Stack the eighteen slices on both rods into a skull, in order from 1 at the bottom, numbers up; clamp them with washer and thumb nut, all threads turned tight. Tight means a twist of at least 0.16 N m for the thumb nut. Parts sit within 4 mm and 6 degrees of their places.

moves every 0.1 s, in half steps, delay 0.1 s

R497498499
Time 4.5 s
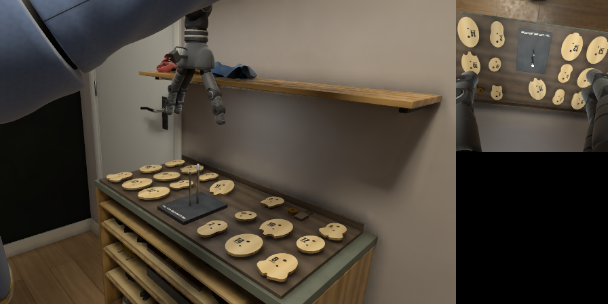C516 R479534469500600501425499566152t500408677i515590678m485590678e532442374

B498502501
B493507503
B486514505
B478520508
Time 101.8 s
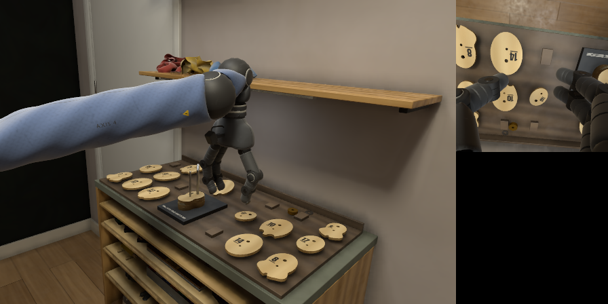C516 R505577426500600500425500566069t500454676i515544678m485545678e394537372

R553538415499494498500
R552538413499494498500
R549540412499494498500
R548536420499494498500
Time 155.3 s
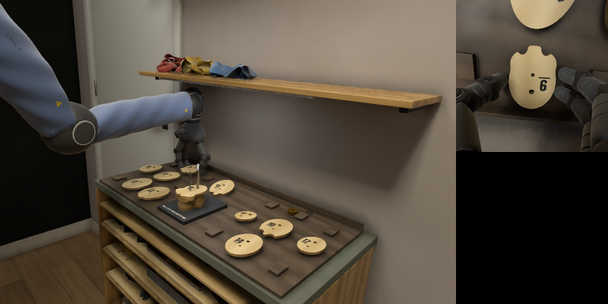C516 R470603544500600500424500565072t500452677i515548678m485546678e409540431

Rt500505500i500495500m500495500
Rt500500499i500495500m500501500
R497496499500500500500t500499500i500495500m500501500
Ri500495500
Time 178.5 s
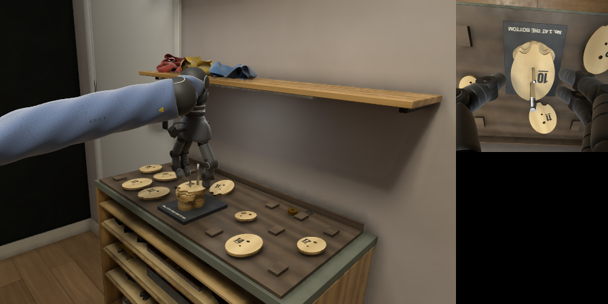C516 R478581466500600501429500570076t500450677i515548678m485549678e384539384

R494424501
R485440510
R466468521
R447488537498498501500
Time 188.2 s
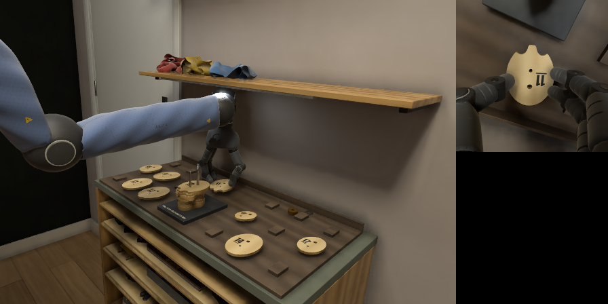C516 R498597499500600499410500544050t500463676i515535678m485535678e410544412

R468496553500518500500
R462496560500520500500
R458496566502522499500
R458496565502524499500
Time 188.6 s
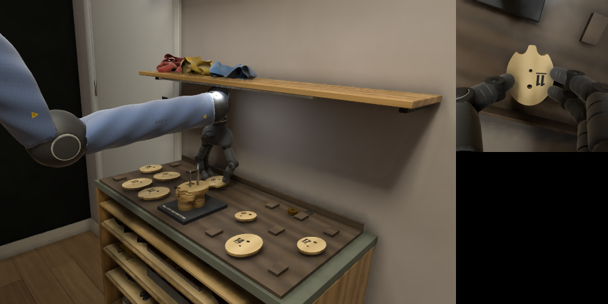C516 R492597510500600499416500555050t500463676i515535678m485535678e411542416

R461494558502522499500
R469494550502518499500
R477500535502514499500
R485504520503508501500
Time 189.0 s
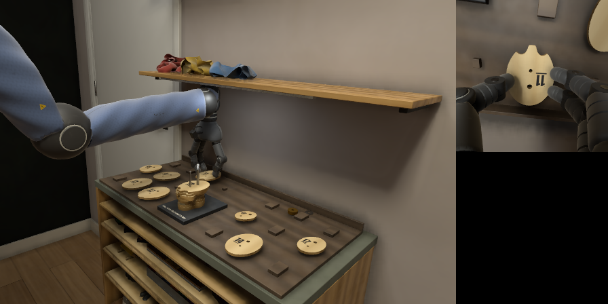C516 R485597522501600499426501568050t500463676i515535678m485535678e411539420

R493506508501504502500
R496506502
hold
R497500499
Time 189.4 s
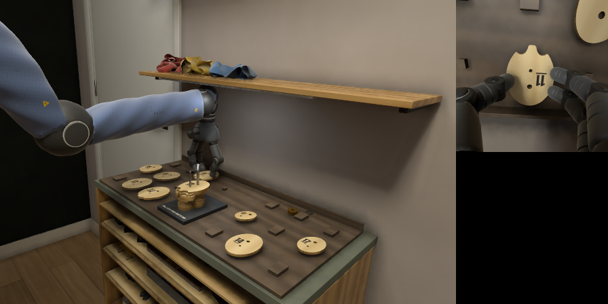C516 R483599525500600499429501571050t500463676i515535678m485535678e411538421

R497496499502500499500
R497496499
Rt500506499
Rt500501500i500501500m500501500
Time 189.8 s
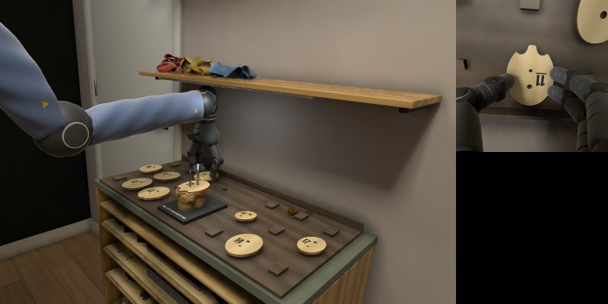C516 R483599525500600500429500571050t500463676i515535678m485535678e411538421

Rt500490500i500511500m500511500
Rt500483500i500517500m500517500
Rt500483500i500517500m500517500
hold
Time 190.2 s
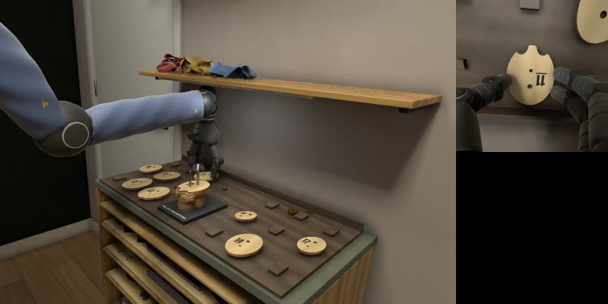C516 R483599525500600500429500571065t500455677i515543679m485543679e411538421

hold
hold
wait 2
R499504498
R500510496
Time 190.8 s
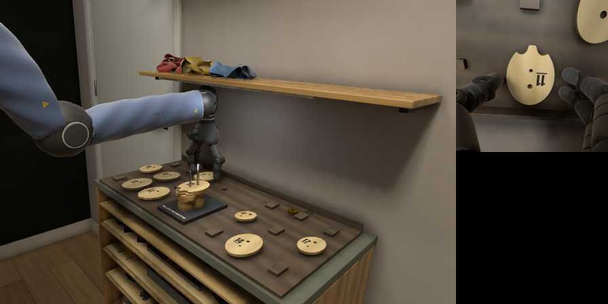C516 R483599525500600500429500571086t500445676i515554678m485554678e411538421

R500512496
R499510498
R497504499
hold
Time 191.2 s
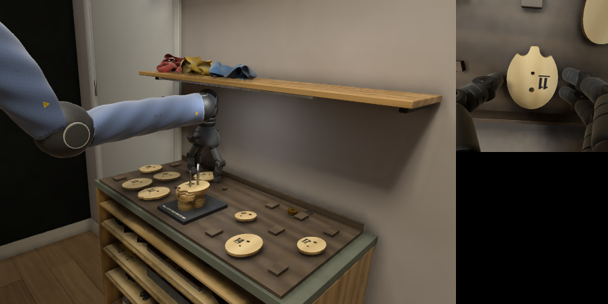C516 R484602525500600500429500571086t500445676i515554678m485554678e412538420

hold
Rt500505500i500495500m500495500
hold
Rt500505500
Rt500505500i500495500m500495500
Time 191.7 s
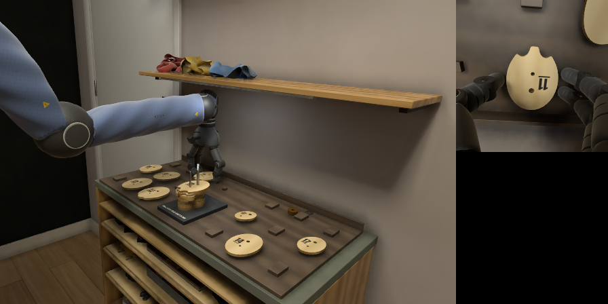C516 R484603525500600500429500571080t500448676i515551678m485551678e412538420

Rt500505500i500495500m500495500
Rt500505500i500495500m500495500
Rt500501500i500499500m500499500
Rt500506499i500496499m500496499
Rt500511499i500492499m500492499
Rt500515497i500489498m500489498
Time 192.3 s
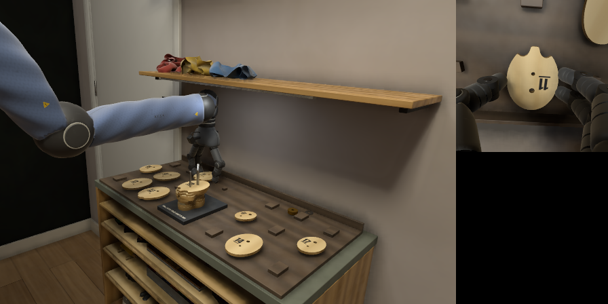C516 R484603525500600500429500571071t500453676i515546678m485547678e412538420

Rt500514498
Rt500515498i500488499m500488499
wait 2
R497486499
R497476499
R497474499
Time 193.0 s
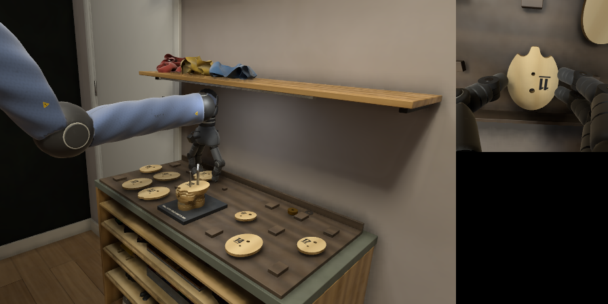C516 R484601525500600500429500571070t500454676i515546678m485546678e412539420

R497480499
R497488499
hold
R497496499
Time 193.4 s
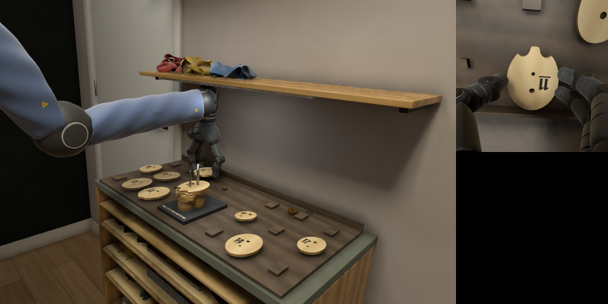C516 R484598525500600500429500571070t500454676i515546678m485546678e411538421

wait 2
B493502500
B479505500
B465509500
B454512500
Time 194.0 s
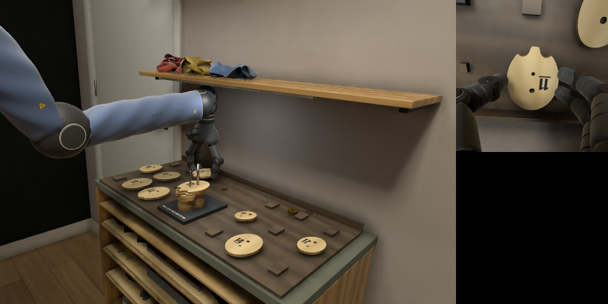C516 R482599523500600499429500571070t500454676i515546678m485546678e408538418

B447514500
B443515500
B444515500
B450513500
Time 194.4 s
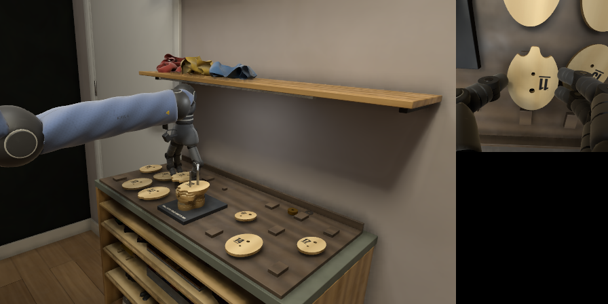C516 R464597506500600500429500571070t500454676i515546678m485546678e391539402

B459511500
B472508500
B487504500
hold
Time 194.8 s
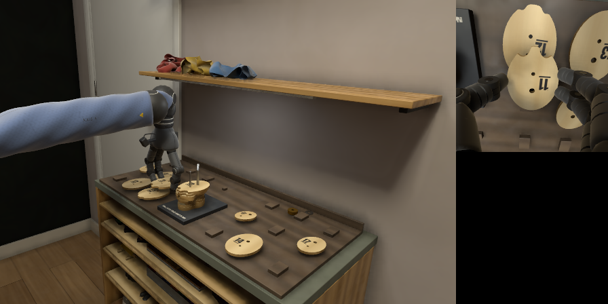C516 R452598493500600500429500571070t500454676i515546678m485546678e380538390

hold
hold
hold
hold
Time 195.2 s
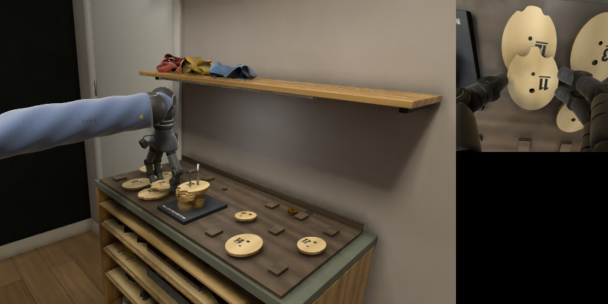C516 R452599494500600500429500571070t500454676i515546678m485546678e379538389

hold
hold
hold
hold
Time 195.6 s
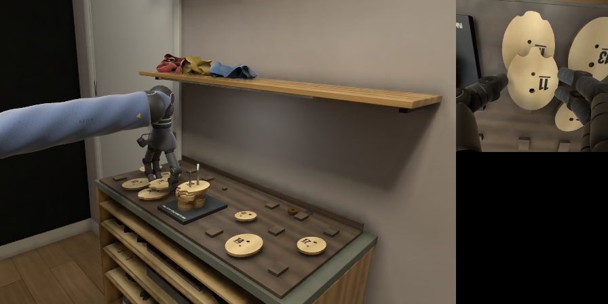C516 R451598493500600500429500571070t500454676i515546678m485546678e379538389

R502480495
R506460488
R510438484
R515426480
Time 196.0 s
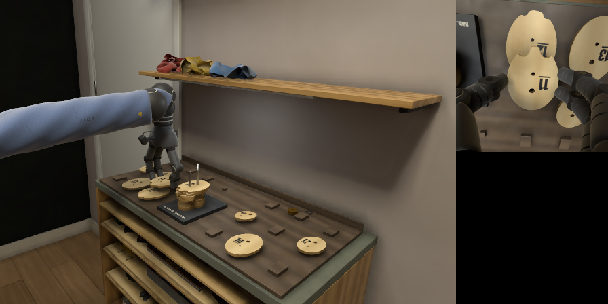C516 R453595492500600500429500571070t500454676i515546678m485546678e378538389

R521414474
R525408473
R534414464
R543428455
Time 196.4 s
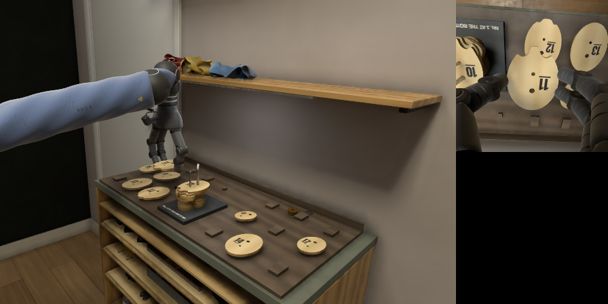C516 R457578487500600501429500571070t500454676i515546678m485546678e376537393

R549452445
R555472443
R555488443
R550492447
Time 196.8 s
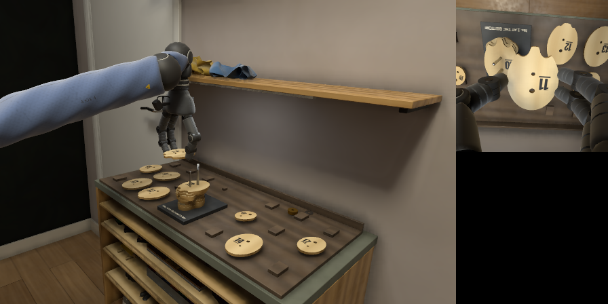C516 R468568476500600500429499570070t500454676i515546678m485546678e378536393

R539498457
R528500467
R515506480
R506508490
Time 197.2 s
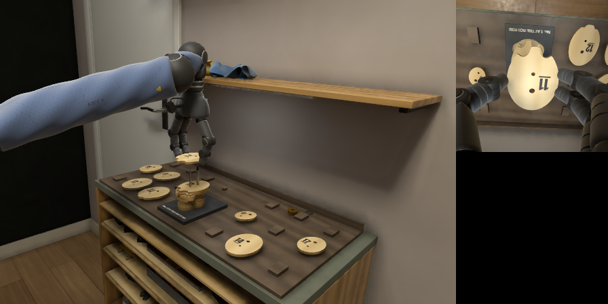C516 R477568467500600500429500571070t500454676i515546678m485546678e382536391

R501506497
hold
hold
hold
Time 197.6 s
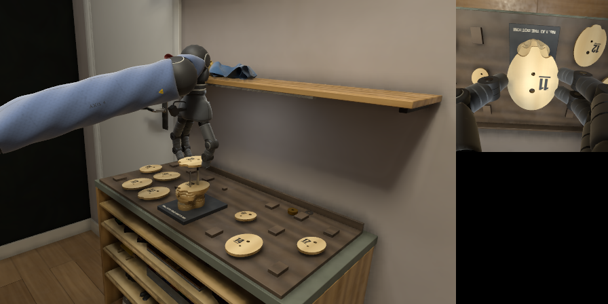C516 R479569466500600500429500571070t500454676i515546678m485546678e383536389

hold
hold
R495496498
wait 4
R497498499
R497502499500498500500
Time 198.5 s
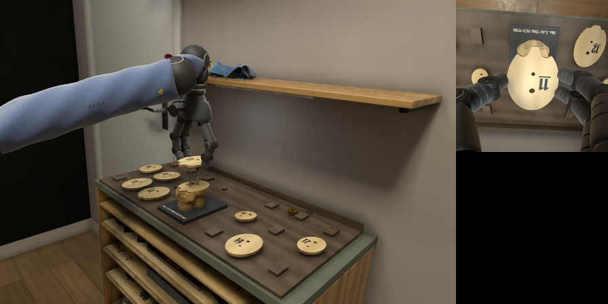C516 R478570466500600500429500571070t500454676i515546678m485546678e383536389

R496504500
R496506500
R497506499
R497504499
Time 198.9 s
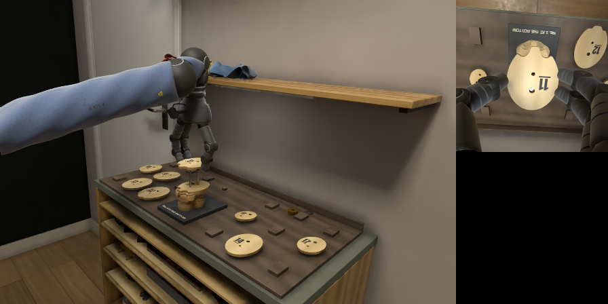C516 R478571466500600500429500570070t500454676i515546678m485546678e383537389

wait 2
R497496499
hold
R497500499
R497508499
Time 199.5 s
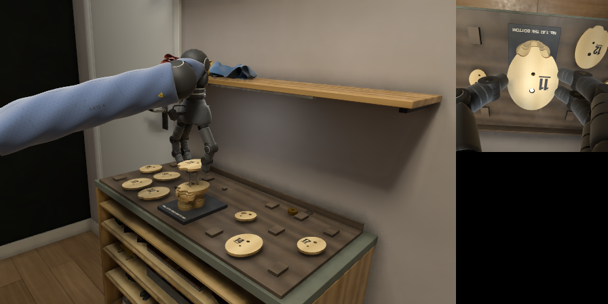C516 R478572466500600500429500570070t500454676i515546678m485546678e383537388

R497516499
R497516499
R497520499
R497528499
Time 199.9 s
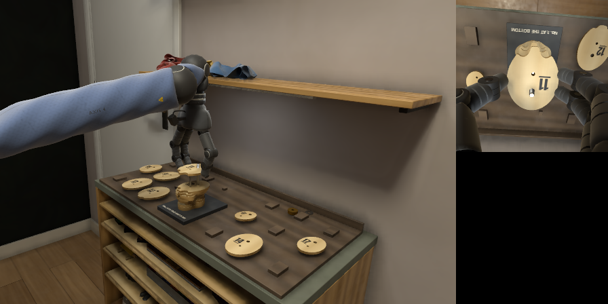C516 R478576466500600500429500570070t500454676i515546678m485546678e384537387

R497536499
R497538499
R497532499
R497522499
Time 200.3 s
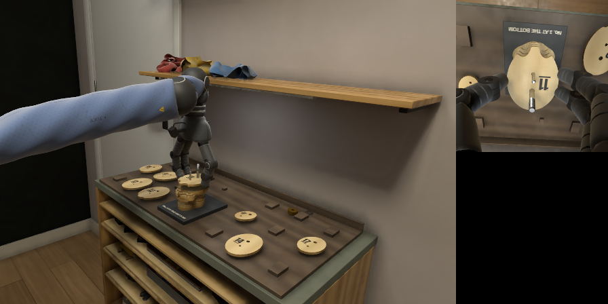C516 R478584466500600499429500570070t500454676i515546678m485546678e385539384

R497510499
hold
hold
hold
Rt500508499i500494499m500494499
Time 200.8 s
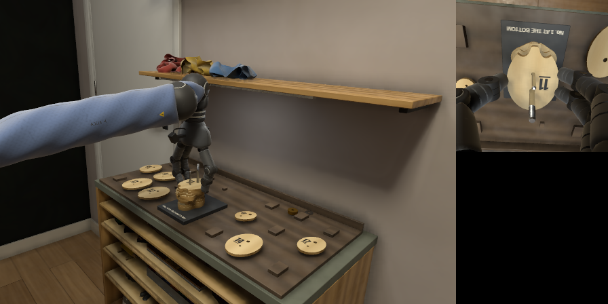C516 R478587466500600500429500570071t500453676i515546678m485546678e385539382

Rt500499500i500499500m500499500
Rt500498500i500502500m500502500
Rt500497500i500503500m500503500
Rt500497500i500504500m500504500
Rt500495500i500505500m500505500
Rt500496500m500503500
Ri500502500
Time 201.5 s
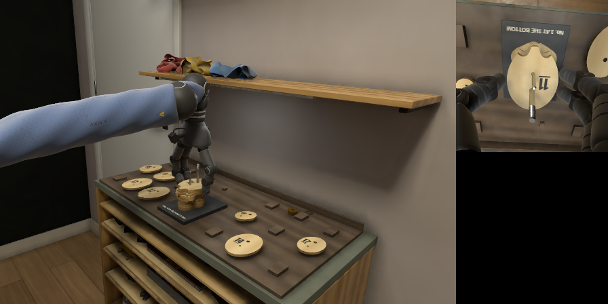C516 R478587466500600500429500570077t500450677i515549678m485550678e385539382

hold
hold
R497486499
R497470499
R496450500
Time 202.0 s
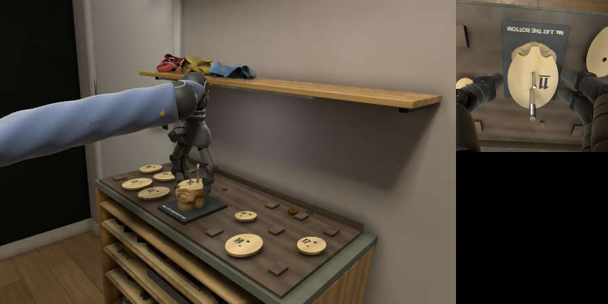C516 R479585466500600500429500570083t500447677i515552678m485552678e385539383

R496430500
R496424500
R496430502
R483448510
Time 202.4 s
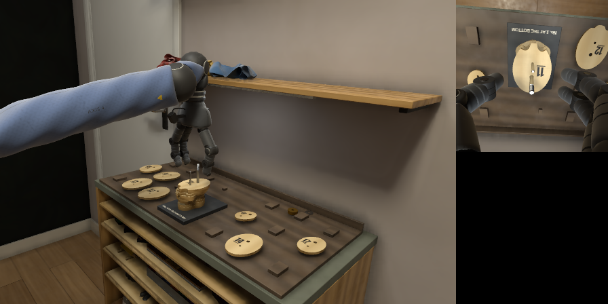C516 R478572466500600500429500570083t500447677i515552678m485552678e383537388

R464472522
R441490535
R425500547
R414512552
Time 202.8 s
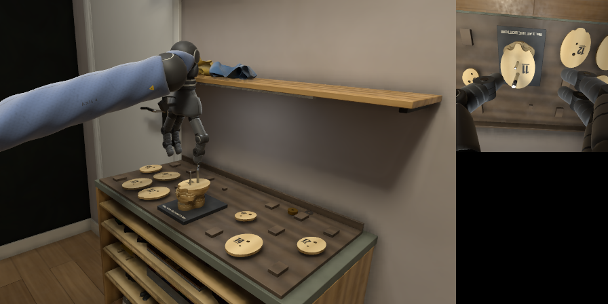C516 R470567472500600500429500570083t500446677i515552678m485552678e379537391

R414532548
R426554535
R441574524
R453582513
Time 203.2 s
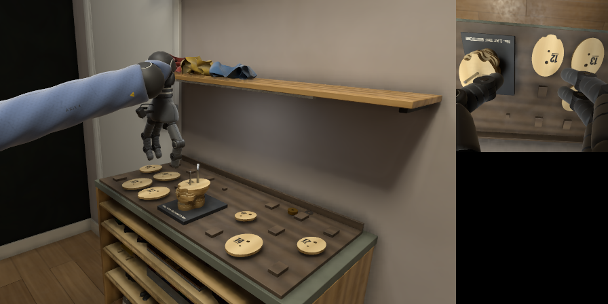C516 R453576481500600499429501570083t500446677i515552678m485552678e371540391

R462578509
R471566505
R478554504
R485540501
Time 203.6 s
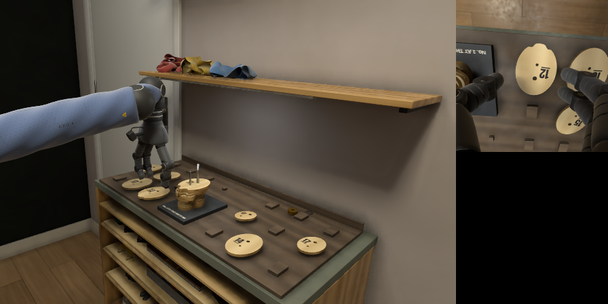C516 R447591483500600499429501570083t500446677i515552678m485552678e369544385

R493526499
R497512499
R497502499502502499500
hold
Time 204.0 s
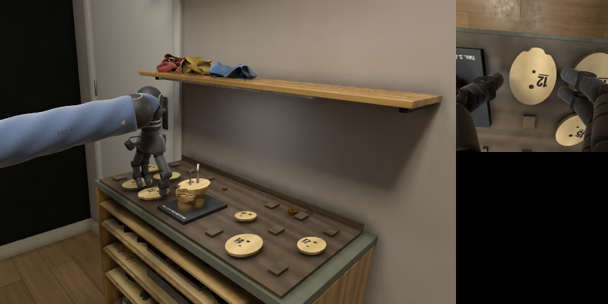C516 R445598483500600499429500570083t500446677i515552678m485552678e369546383

R497496499502500499500
hold
R500498500
R505504502
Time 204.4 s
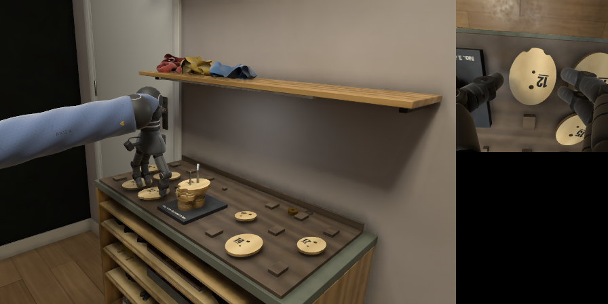C516 R445598483500600500429500570083t500446677i515552678m485552678e369546382

R505510502
R503512501
R497510499
R497508499
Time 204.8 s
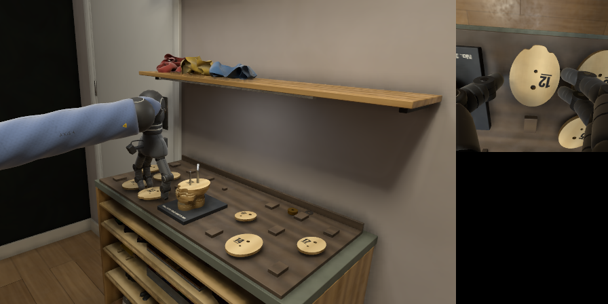C516 R446601483500600500429500570083t500446677i515552678m485552678e371546382

R497506499
hold
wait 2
R496496500t500505500i500495500m500495500
hold
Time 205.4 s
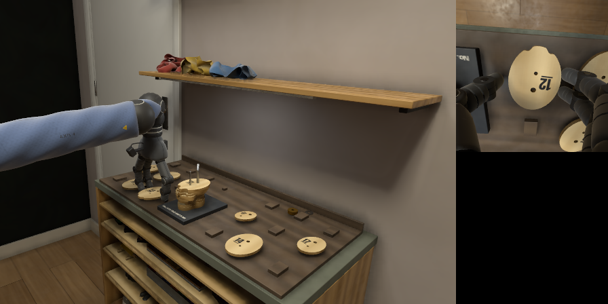C516 R446603483500600500429500570083t500446677i515552678m485552678e371546381

Rt500505500
Rt500505500i500495500m500495500
Rt500501500i500495500m500495500
Rt500502500i500498500m500498500
Rt500508499i500495499m500495499
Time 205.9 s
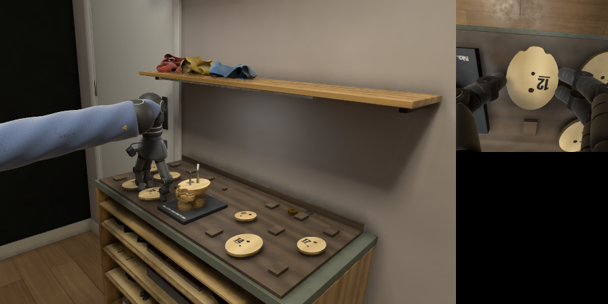C516 R446602483500600500429500570074t500451677i515547678m485547678e371546381

Rt500514498i500492499m500492499
Rt500516498i500490499m500490499
Rt500516498i500488499m500488499
hold
Ri500488498m500488498
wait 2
R497480499
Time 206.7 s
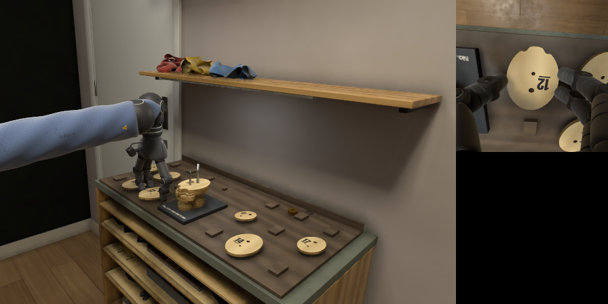C516 R446602483500600500429500570071t500453677i515546678m485546678e371546381

R497460499
R503436496
R513422494
R525406492
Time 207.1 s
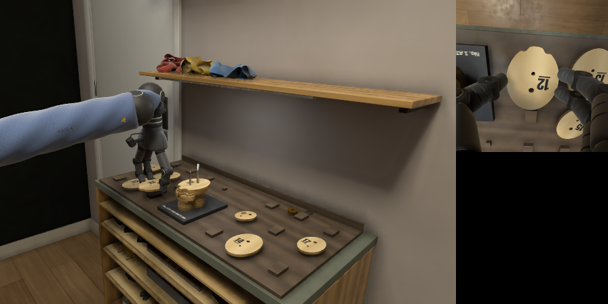C516 R447593483500600501429500570071t500453677i515546678m485546678e369545383

R532400489498498501500
R542406482
R552416475497498499500
R562438464499498498500
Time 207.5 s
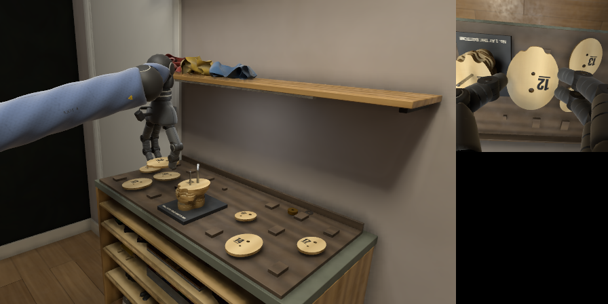C516 R455574480500600501428499570071t500453677i515546678m485546678e370541390

R570462456499498498500
R571482453498498501500
R565492456498498501500
R553498463499498498500
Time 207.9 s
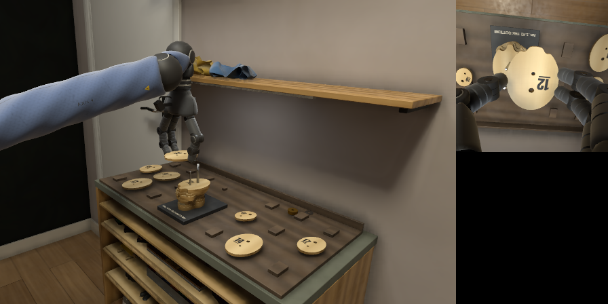C516 R468567472500600501427499569071t500453677i515546678m485546678e377537392

R542500471
R523504483
R508508489
R500506496
